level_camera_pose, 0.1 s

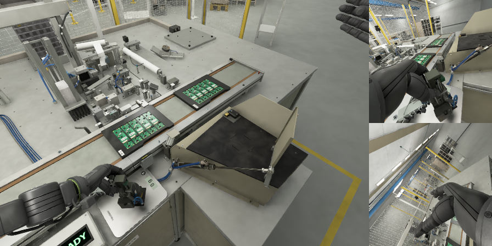R 281 92 349, -88 -15 46, 44 12 89, 81, tips 13 -10 103, 18 89 104, 3 89 105, -11 90 102, -24 88 86. L -189 527 253, 48 87 9, -6 13 -99, 16, tips 14 -20 105, 18 -54 106, 3 -44 105, -10 -47 102, -22 -51 91. Camera 558, 0 73 69, 100 0 0
R570523337412485546544512589081t500500500i500500500m500500500r500500500l500500500 L453632313548587509494513401016t500500500i500500500m500500500r500500500l500500500

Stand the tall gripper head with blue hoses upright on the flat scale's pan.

L453638313546588509494513401002t502465484i499524489m500504499r500505498l500501499
